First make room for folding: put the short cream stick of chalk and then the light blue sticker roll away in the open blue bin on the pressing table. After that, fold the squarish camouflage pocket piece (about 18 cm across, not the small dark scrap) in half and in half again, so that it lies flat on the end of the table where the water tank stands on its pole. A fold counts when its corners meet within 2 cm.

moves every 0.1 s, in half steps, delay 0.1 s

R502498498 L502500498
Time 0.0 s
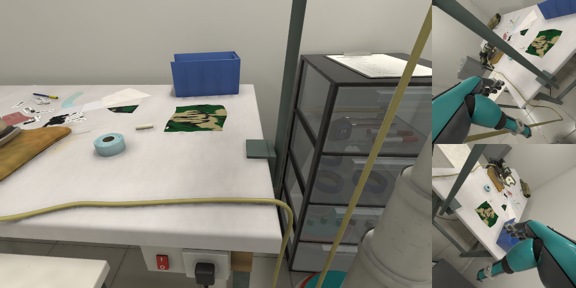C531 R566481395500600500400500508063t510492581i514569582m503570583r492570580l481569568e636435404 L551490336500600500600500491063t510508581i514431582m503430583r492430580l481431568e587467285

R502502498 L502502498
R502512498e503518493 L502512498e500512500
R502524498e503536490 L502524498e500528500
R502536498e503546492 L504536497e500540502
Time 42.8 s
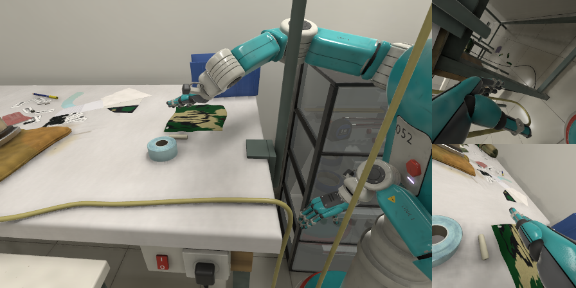C531 R474555371466593486446494584020t537569549i518595564m503602567r488596564l474581556e541516389 L551604336500600500600500491063t510508581i514431582m503430583r492430580l481431568e584582285

R499498494495536505500
R499498494493536505500
R499500496493536505500
R499500496493534505500
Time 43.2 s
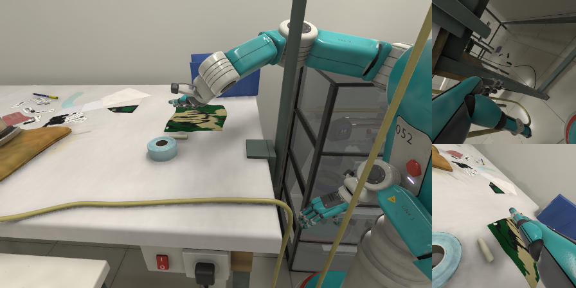C531 R473555370460591491471497596020t537569549i518595564m503602567r488596564l474581556e539517383 L551604336500600500600500491063t510508581i514431582m503430583r492430580l481431568e584582285

R502498498496522503500
hold
hold
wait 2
R500500500
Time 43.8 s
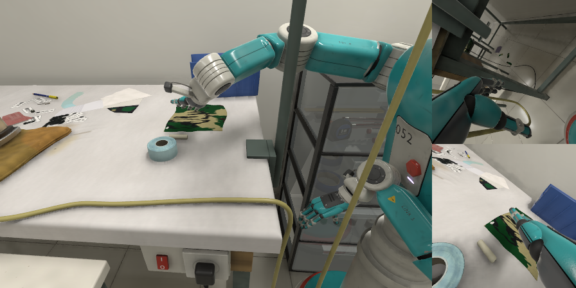C531 R473555370458591493481498598020t537569549i518595564m503602567r488596564l474581556e538518380 L551604336500600500600500491063t510508581i514431582m503430583r492430580l481431568e584582285

R500500502
hold
hold
R502498500
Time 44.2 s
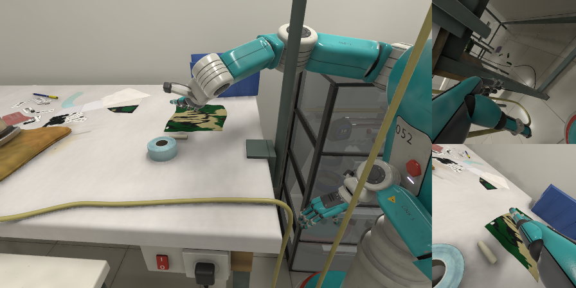C531 R473556370458591493481498598020t537569549i518595564m503602567r488596564l474581556e538518380 L551604336500600500600500491063t510508581i514431582m503430583r492430580l481431568e584582285

Rt505497501i499498502m500497503
Rt514483510i496491508m499478514r500489508l500498502
Rt512463522i494482513m500444510r502459515l503478512
Rt494447529i494478513m501433484r504437496l509453505
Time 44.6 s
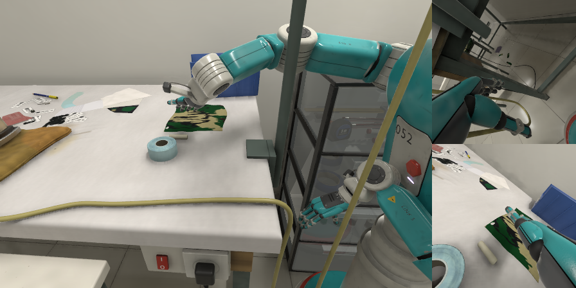C531 R472556370458591493481498598018t549554559i514586572m503577581r489582574l475576561e538518380 L551604336500600500600500491063t510508581i514431582m503430583r492430580l481431568e584582285

Rt465441522m502452469r505445473l511449484
Rt462458512i498491504m501481472r501470466l507466473
Rt472475501r500493481l504490478
Rt489488497m500499496r501499495l503499492
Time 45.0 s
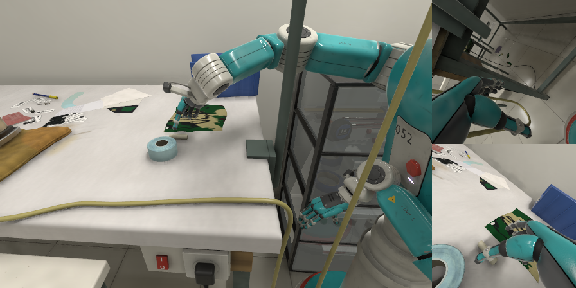C531 R472556370458591493481498598042t514498583i510570580m504529551r493526547l485525543e538518380 L551604336500600500600500491063t510508581i514431582m503430583r492430580l481431568e584582285

Rt496496497i500498499r500500497l501501496
R504500499t498505494i500488492
R504502497t499511492i500489493r500500498
R502504498t499510493i500490494
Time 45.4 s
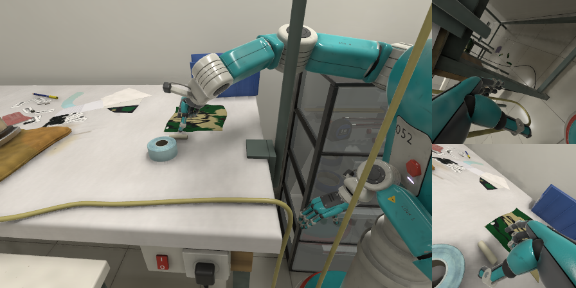C531 R472556370458591493481498598034t510499577i510559575m504528549r493526544l486526539e538518379 L551604336500600500600500491063t510508581i514431582m503430583r492430580l481431568e584582285

R502504498t499509495i500491498
R502504498t500509498i500495499
R502506498i500495500
R502508498
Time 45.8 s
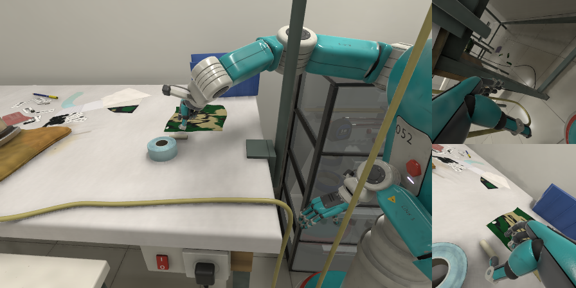C531 R472557370458591493481498598020t510510572i510552573m504528549r493526544l486526539e537519379 L551604336500600500600500491063t510508581i514431582m503430583r492430580l481431568e584582285

R502510498
R502514498i500499500
R502516498t499497500i500498500
R504518497t500501500i500499500
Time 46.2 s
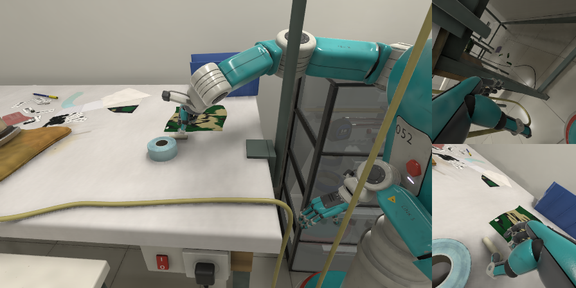C531 R472561369458591493481498598018t510511572i510549573m504528549r493526544l486526539e537521378 L551604336500600500600500491063t510508581i514431582m503430583r492430580l481431568e584582285

R504518497t500501500
R504516499
R504516499
R504510499
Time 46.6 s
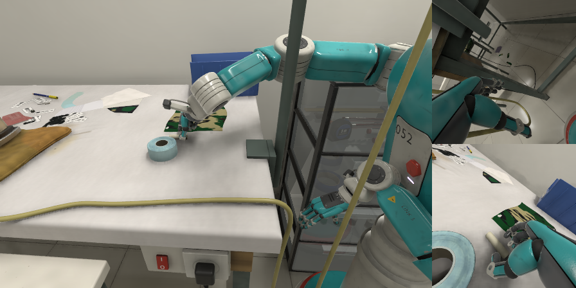C531 R472565369458591493481498598016t510512572i511549573m504528549r493526544l486526539e537523377 L551604336500600500600500491063t510508581i514431582m503430583r492430580l481431568e584582285

hold
R504500501
hold
hold
hold
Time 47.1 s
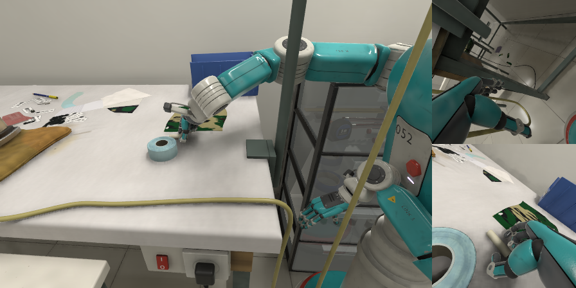C531 R472565369458591493481498598016t510512572i511549573m504528549r493526544l486526539e537524377 L551604336500600500600500491063t510508581i514431582m503430583r492430580l481431568e584582285

R504500499
hold
R504500499
R504500499
R504502499t501503500i501496500
Rt501505500i501495500
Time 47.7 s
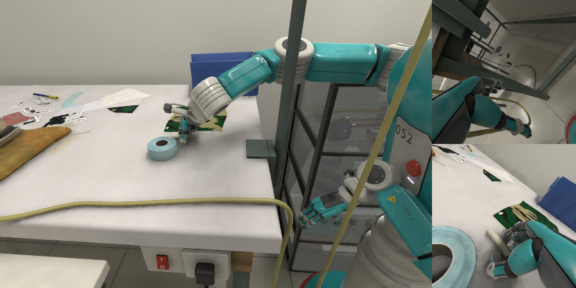C531 R472566369458591493481498598015t510513572i511548573m504528549r493526544l486526539e536524377 L551604336500600500600500491063t510508581i514431582m503430583r492430580l481431568e584582285

Rt501505500i501495500
Ri500495500
Rt500502500i500495500
Rt500502500i500495500
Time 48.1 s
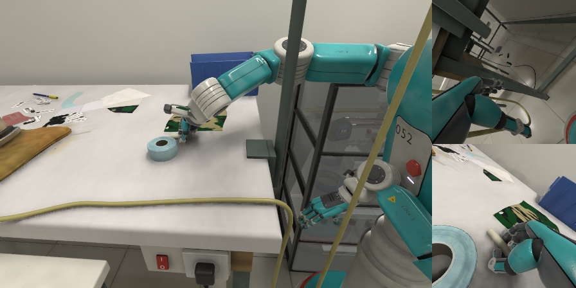C531 R472566369458591493481498598007t511518572i511542573m504528549r493526544l486526539e536524377 L551604336500600500600500491063t510508581i514431582m503430583r492430580l481431568e584582285

Rt500502500i501495500
Rt500503500i501495500
Rt500502500i500499500
Rt500502499i500497498r500500499
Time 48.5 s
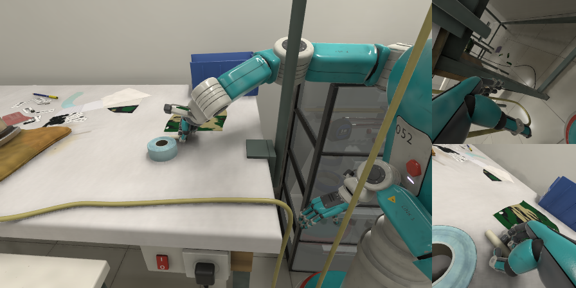C531 R472566369458591493481498598004t511520573i512539574m504528549r493526544l486526539e536524377 L551604336500600500600500491063t510508581i514431582m503430583r492430580l481431568e584582285

R502500500t500504497i501495496m500500498r500500498l500500498
R502502500t500504498
Rt501506498i501494498m500500498r500500498
R504502499t501505499i501496499m500500498r500500498l501500498
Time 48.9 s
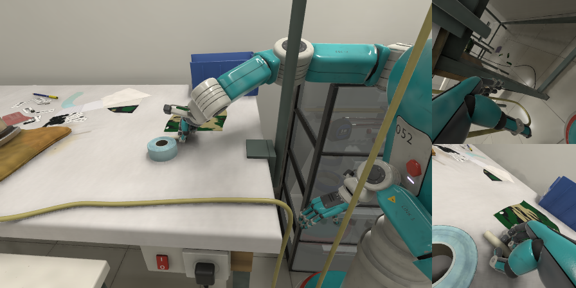C531 R471566369458591493481498598003t511520572i512537572m504528547r493526542l486526537e536524377 L551604336500600500600500491063t510508581i514431582m503430583r492430580l481431568e584582285

Ri500496499m500500498
R504500499m500500498r500500498
Rt500505498i500495498m500500498
Rl500501499
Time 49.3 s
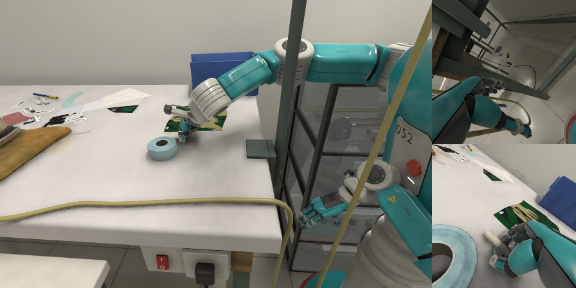C531 R472566369458591493481498598003t512520572i512537573m504528544r493526540l486526536e536524377 L551604336500600500600500491063t510508581i514431582m503430583r492430580l481431568e584582285

Rr500501499
Rm500501499
Rr500501499l500500499
hold
R504492501
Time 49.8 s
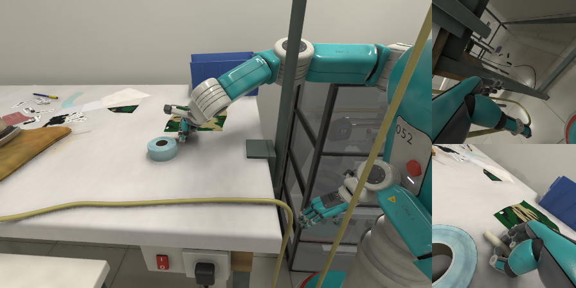C531 R472566369458591493481498598003t512520572i512537573m504529543r494527539l486527534e536524377 L551604336500600500600500491063t510508581i514431582m503430583r492430580l481431568e584582285

R506482501
R509468507
R514460516t501503499i501496498
R521452533502502498500i501497498m500500501l500500501
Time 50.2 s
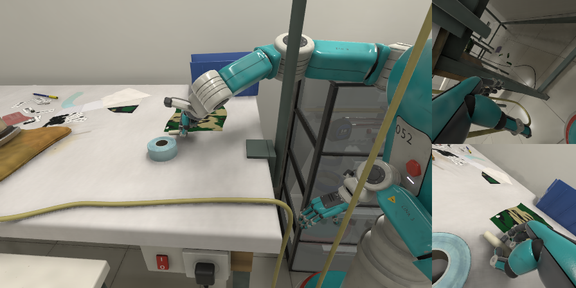C531 R473559372459591493481498598003t511520572i512537573m504529543r494527538l486527534e537521380 L551604336500600500600500491063t510508581i514431582m503430583r492430580l481431568e584582285

R528446551505502493500r500500501
R534442564506500489500
R539440573508500487500i500497499m500500501l500500501
R539438577508502487500e535464545
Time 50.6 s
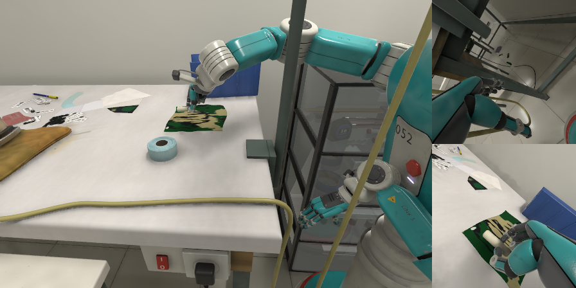C531 R479549384465594498481495598003t511520572i512537573m504529544r494527539l486527535e543514391 L551604336500600500600500491063t510508581i514431582m503430583r492430580l481431568e584582285

R539440577508502489500
R539444577508500489500
R542448581508500487500
R542456583508500489500
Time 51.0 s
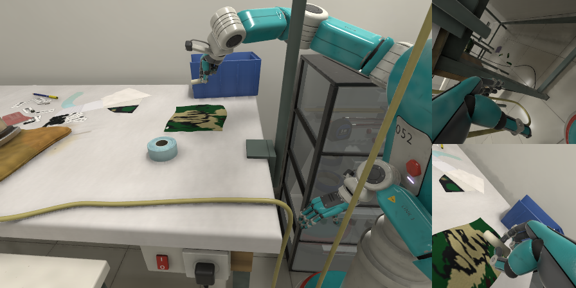C531 R488535404475597504481491598003t511520572i512537573m504529544r494527539l486527536e551508401 L551604336500600500600500491063t510508581i514431582m503430583r492430580l481431568e584582285

R545464584508500489500
R547470586510500488500
R549474588511500490500e537496531
R547476588511500490500e538498527
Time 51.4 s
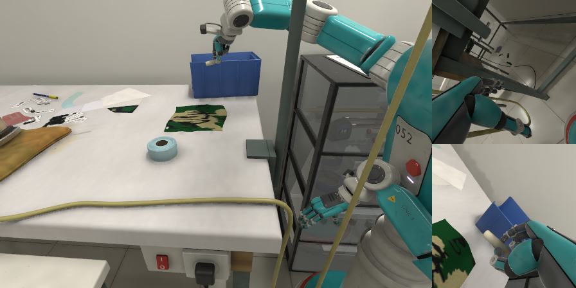C531 R497530421481598510480486597003t511520572i512537573m504529544r494527539l486527536e560507409 L551604336500600500600500491063t510508581i514431582m503430583r492430580l481431568e584582285

R547478586508500489500e531502522
R545484584503502493500
R543492585496506499500
R538498583488510502500
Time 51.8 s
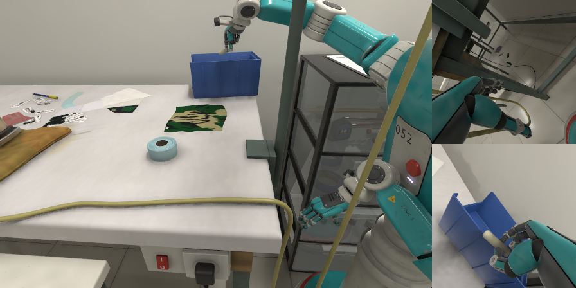C531 R507527443486599510482487597003t511520572i512537573m504529544r494527539l486527536e567508414 L551604336500600500600500491063t510508581i514431582m503430583r492430580l481431568e584582285

R536504580486512502500
R536506578484512502500
R536506578484512504500
R524504551490508503500
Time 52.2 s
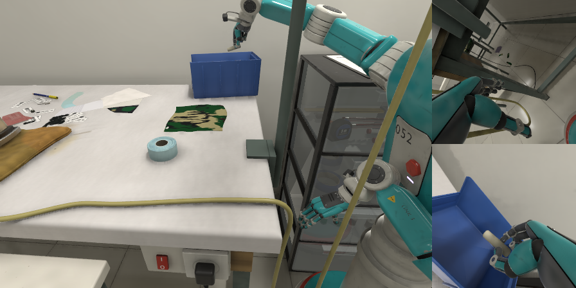C531 R513528458485599501489498599003t511520572i512537573m504529544r494527539l486527536e566510414 L551604336500600500600500491063t510508581i514431582m503430583r492430580l481431568e584582284

R512502516
hold
hold
hold
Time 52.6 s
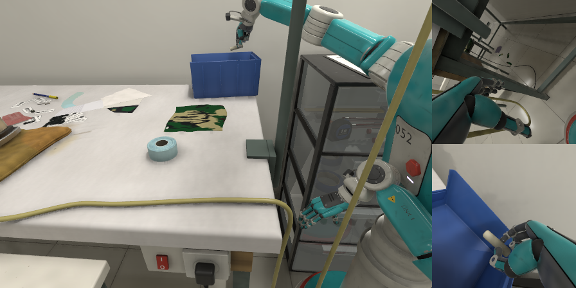C531 R514529461485599500491499600003t511520572i512537573m504529544r494527539l486527536e565510414 L551604336500600500600500491063t510508581i514431582m503430583r492430580l481431568e584582284

hold
hold
R503498492t500503499i501496498
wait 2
R501502496
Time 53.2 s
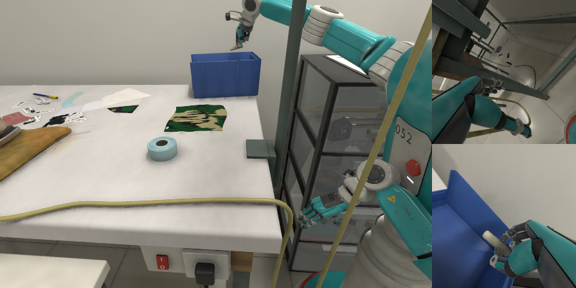C531 R514529460485599500491499600003t511520572i512537573m504529544r494527539l486527536e565510414 L551604336500600500600500491063t510508581i514431582m503430583r492430580l481431568e584582284

R499522496497502496500
R495544497495504493500
R495554497495504493500
R498554498495502493500
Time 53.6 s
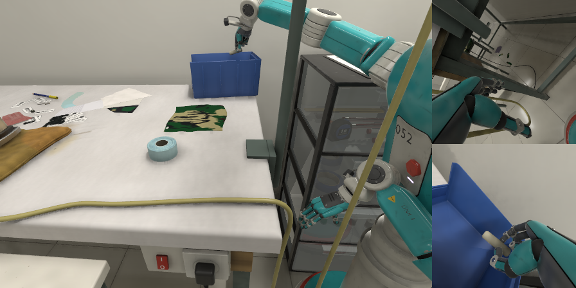C531 R513535460488599498493502600003t511520572i512537573m504529545r494527539l486527536e563513414 L551604336500600499600500491063t510508581i514431582m503430583r492430580l481431568e584582284

R500554500495502495500
R502554498495502497500
R506554499495500497500
R510552499493500497500
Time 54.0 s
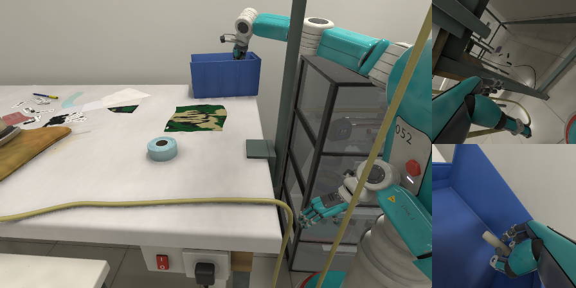C531 R512547461492599494494505600003t511520572i512537573m504529545r494527539l486527536e561518414 L551604336500600500600500491063t510508581i514431582m503430583r492430580l481431568e584582284

R512546498493496495500
R514538498493490491500
R514532496493488491500
R511526494495490493500
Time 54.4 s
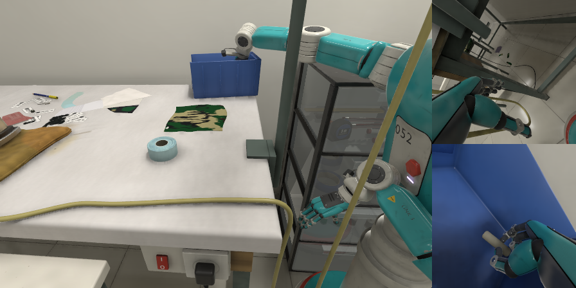C531 R514558461499599488489512599003t511520572i512537573m504529545r494527539l486527536e561522414 L551604336500600500600500491063t510508581i514431582m503430583r492430580l481431568e584582284

R509514495497494496500
hold
hold
hold
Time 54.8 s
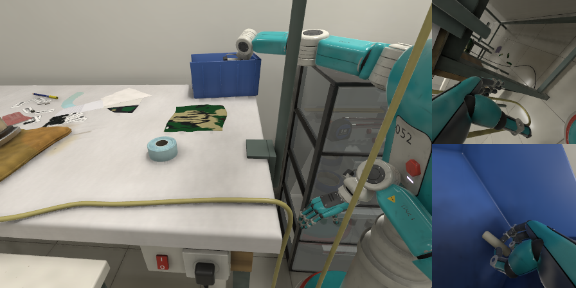C531 R515560461501599487487513598003t511520572i512537573m504529545r494527539l486527536e561523415 L551604336500600500600500491063t510508581i514431582m503430583r492430580l481431568e584582284

hold
Rt501502499i500497498
Rt500501500i500499500
Rt500499500i500501500
Rt500497500i500504500
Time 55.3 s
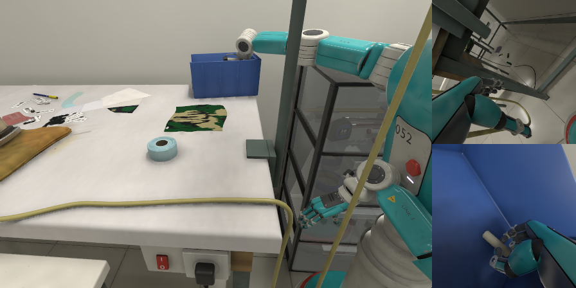C531 R515560461501599487487513598004t511519572i512538573m504529545r494527539l486527536e561523415 L551604336500600500600500491063t510508581i514431582m503430583r492430580l481431568e584582284

Rt500495500i500506500
Rt500496500i499508500m500500502r500500501l500499501
Rt500498500m500499503r500499503l500499502
Rm500500503l500499502
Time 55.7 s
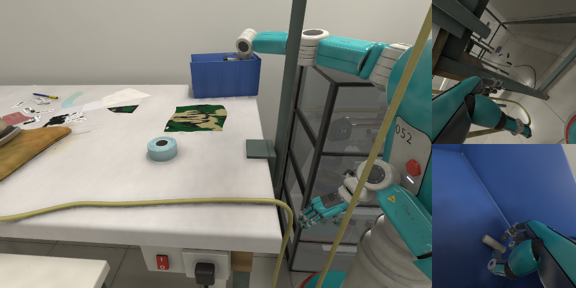C531 R515560461501599487487513598012t511515572i511545573m504529546r494527541l485526537e561523415 L551604336500600500600500491063t510508581i514431582m503430583r492430580l481431568e584582284

Rm500500502r500500503l501500502
Rm500500502
Rr500500501
Rl500500501
hold
R503494495
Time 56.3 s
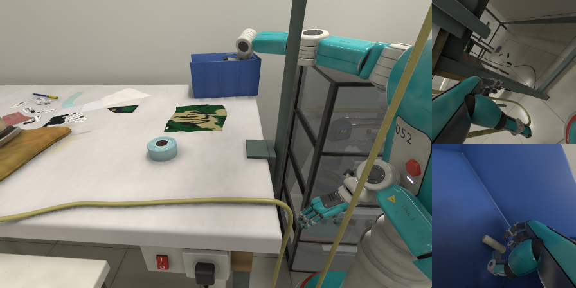C531 R515560461501599487487513598012t511515572i511546573m504529549r494527544l486526539e561523415 L551604336500600500600500491063t510508581i514431582m503430583r492430580l481431568e584582284

R499478496503506506500
R493462495507512509500
R493448493510512511500
R493440491509508509500e495472493
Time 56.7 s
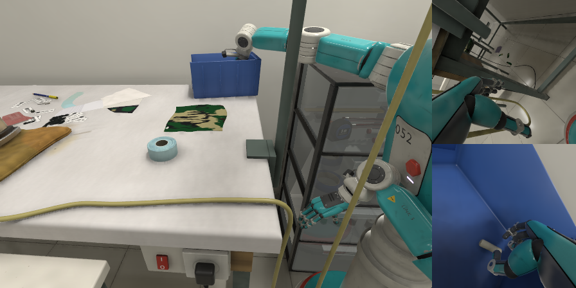C531 R513553461495599491492509599012t511515572i511546573m504529549r494527544l486526539e561520414 L551604336500600500600500491063t510508581i514431582m503430583r492430580l481431568e584582284

R497436490507504507500e495468491
R501432492507500505500
R505430489507498505500
R504428483507496505500
